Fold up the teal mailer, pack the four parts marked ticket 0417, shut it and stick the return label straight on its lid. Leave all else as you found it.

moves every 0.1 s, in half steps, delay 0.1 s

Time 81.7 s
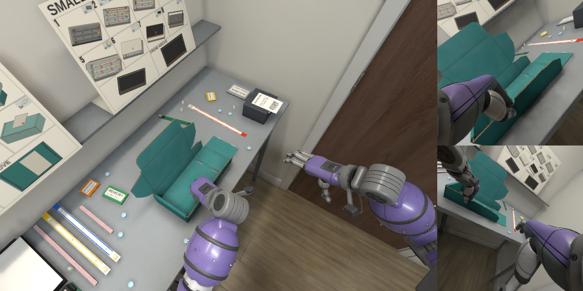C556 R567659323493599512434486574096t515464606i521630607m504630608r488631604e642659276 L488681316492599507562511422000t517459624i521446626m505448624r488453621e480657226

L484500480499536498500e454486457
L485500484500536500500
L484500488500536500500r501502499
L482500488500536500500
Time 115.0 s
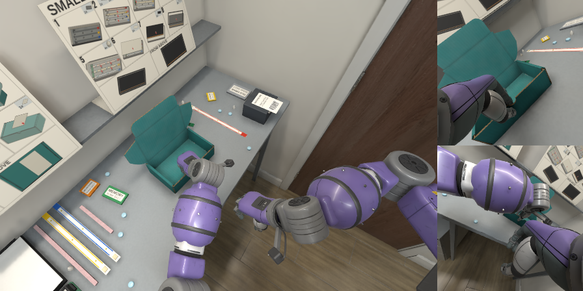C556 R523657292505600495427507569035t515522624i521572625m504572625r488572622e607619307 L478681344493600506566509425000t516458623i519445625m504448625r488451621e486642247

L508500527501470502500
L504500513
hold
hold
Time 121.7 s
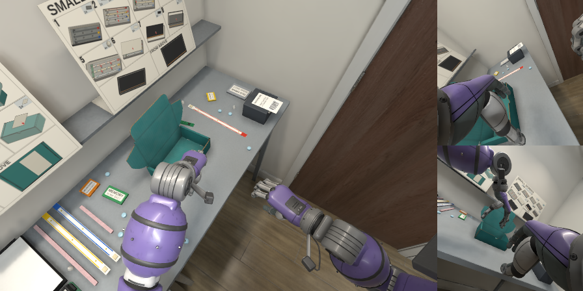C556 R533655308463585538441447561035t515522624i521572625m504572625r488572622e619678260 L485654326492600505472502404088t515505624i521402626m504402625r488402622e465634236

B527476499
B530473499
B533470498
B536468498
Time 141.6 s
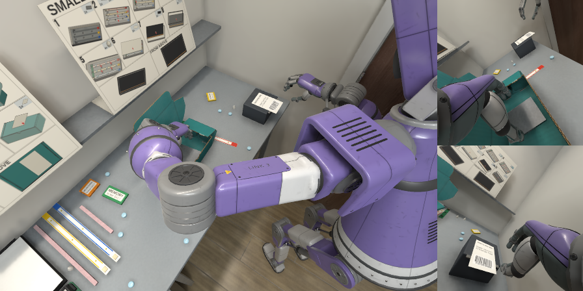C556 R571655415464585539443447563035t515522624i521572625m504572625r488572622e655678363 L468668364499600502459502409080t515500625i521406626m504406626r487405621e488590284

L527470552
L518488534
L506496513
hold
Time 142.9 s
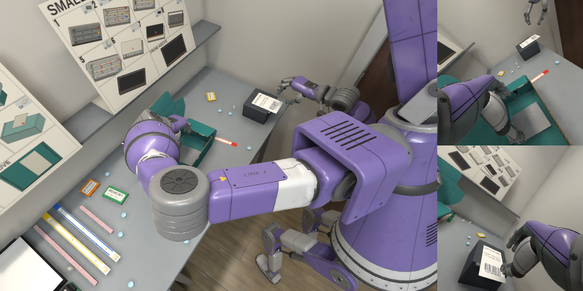C556 R560656409462585537439447559035t515522624i521572625m504572625r488572622e647678362 L464664359499600502464502407080t515501624i521406626m504406626r487405621e484590276

L500500500 B492527540
B491530545
B490533550
B490534552
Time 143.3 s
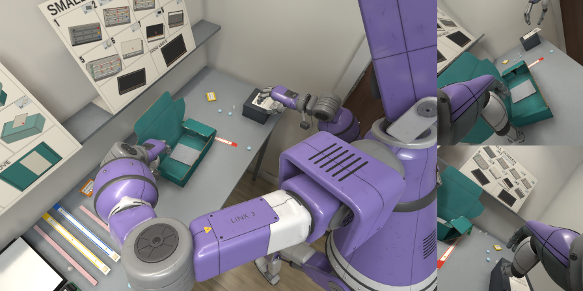C556 R538656393457585531432447551035t515522624i521572625m504572625r488572622e630678358 L449664331499600502477502403080t515501624i521406626m504406626r487405621e480590251

B490536554
B489538556
B489537555
B489536554
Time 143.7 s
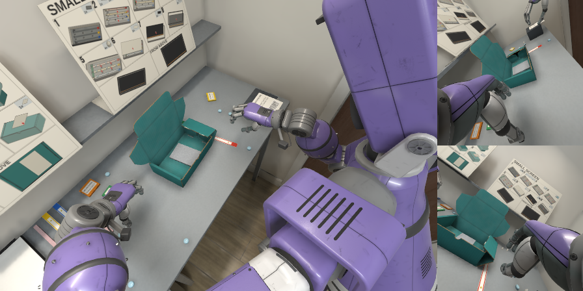C556 R512656368453585524424447539035t515522624i521572625m504572625r488572622e610678349 L435664293499600502493502400080t515501624i521406626m504406626r487405621e479590219

B490535553
B491532549
B491531547
B492528542
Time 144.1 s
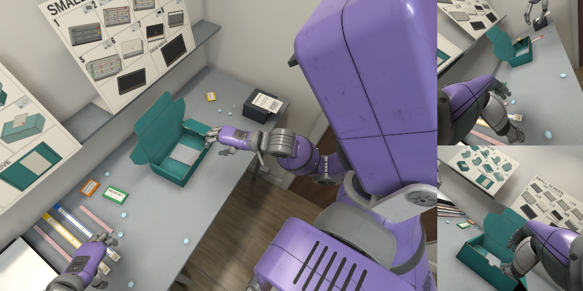C556 R494656343450585517420447527035t515522624i521572625m504572625r488572622e592678339 L429664257498600502508502400080t515501624i521406626m504406626r487405621e483590190

B493524535
B495520529
B496515524
B497511517
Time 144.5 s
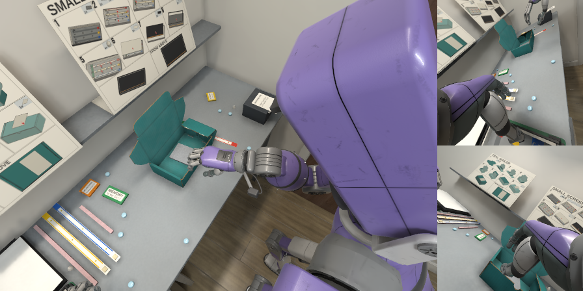C556 R484655326448585512417447519035t515522624i521572625m504572625r488572622e583678331 L427664234498600502517502401080t515501624i521406626m504406626r487405621e487590173

B499506508
hold
hold
hold
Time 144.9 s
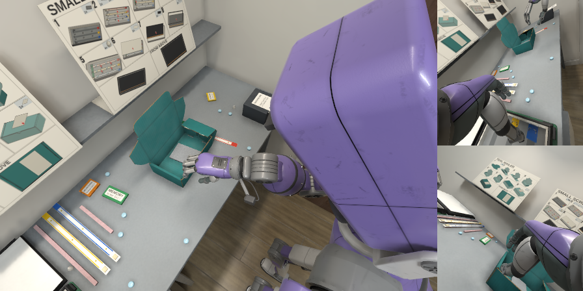C556 R483656324448585511417447518035t515522624i521572625m504572625r488572622e581678330 L427664231498600501518502402080t515501624i521406626m504406626r487405621e488590171

hold
hold
hold
hold
hold
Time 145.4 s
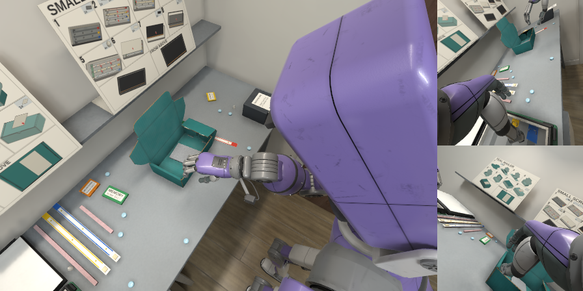C556 R483655324448585511417447518035t515522624i521572625m504572625r488572622e581678330 L427664231498600501518502402080t515501624i521406626m504406626r487405621e488590171

L502502499
L506504498501498498500e505510495
L513508501500498494500e509520489
L520512503502496491500e511532487
L525516507504496491500e513538486
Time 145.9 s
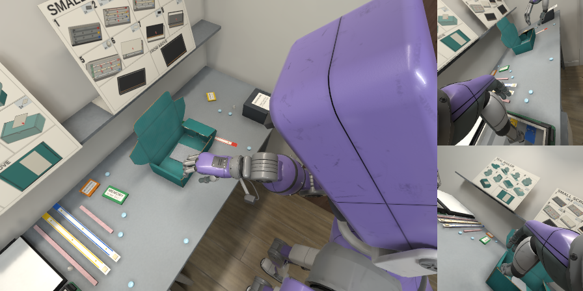C556 R483655324448585511417447518035t515522624i521572625m504572625r488572622e581678330 L429665231501600502520501402080t515501624i521406626m504406626r487405621e489594169

L532522516502496487500e511550487
L535524527502496487500e506558492
L534524540502498487500e506570498
L533522557501500487500e495578510
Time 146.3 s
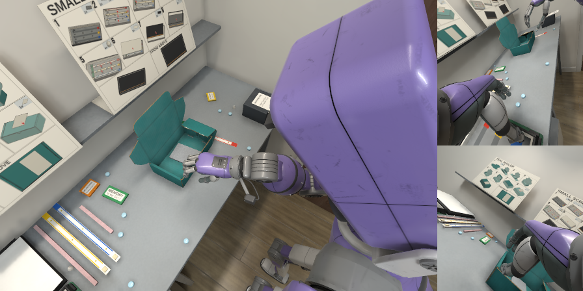C556 R483655324448585511417447518035t515522624i521572625m504572625r488572622e581678330 L436670235510599504523502403080t515501624i521406626m504406626r487405621e491606167

L531518572499500490500
L527506586498502494500
L523502595499504496500e471570546
L518488605499504502500e464558556
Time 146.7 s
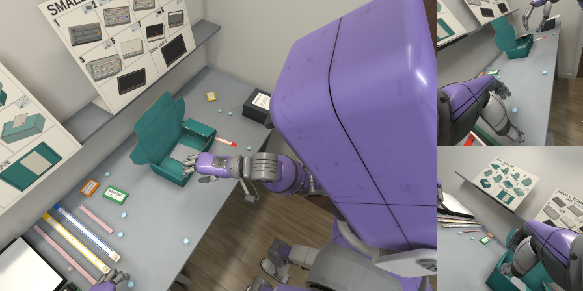C556 R483655324448585511417447518035t515522624i521572625m504572625r488572622e581678330 L443673251517599503522499402080t515501624i521406626m504406626r487405621e487623174

L514478606496502507500e461546561
L514470606496502509500e459538566
L512462599498502513500e460524565
L510458587498500515500e465514560
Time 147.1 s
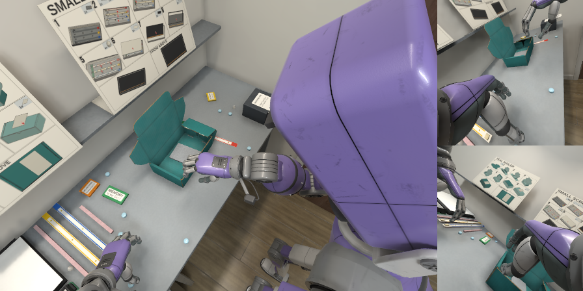C556 R483656324448585511417447518035t515522624i521572625m504572625r488572622e581678330 L446668273512599500520498402080t515501624i521406626m504406626r487405621e478630188

L509460574500500515500e470506554
L506464559501500512500e475502545
L504472543501500510500e482500532
L503484524
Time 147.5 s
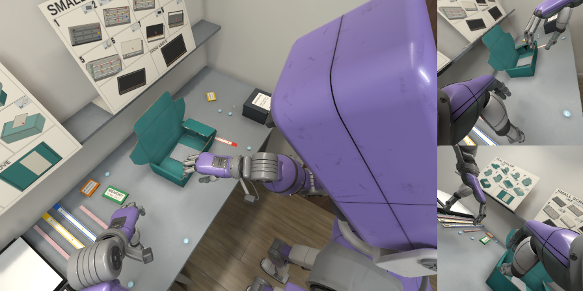C556 R483656324448585511417447518035t515522624i521572625m504572625r488572622e581678330 L447660288502600500520499402080t515501624i521406626m504406626r487405621e473631198

L501492510501500502500
L501498502
hold
hold
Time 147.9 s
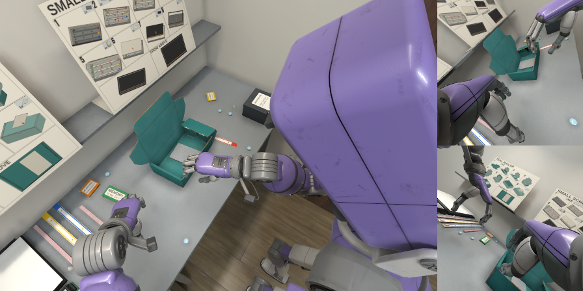C556 R483655324448585511417447518035t515522624i521572625m504572625r488572622e581678330 L447658290500600500521500402080t515501624i521406626m504406626r487405621e472631199

R513500530498502501500t500497500i500503500m500502500r500503500 L508502527t500499500i500501500m500501500r501502500
R525500559494506500500t500492500i500508500m500508500r500509500 L515504554t500493500i500506500m500507500r501508500
R530500575479518500500t500489500i500511500m500511500r500512500 L520502569t500489500i500511500m500512500r500512500
R530498577467534501500 L517500568t500489500i500511500m500512500r500512500
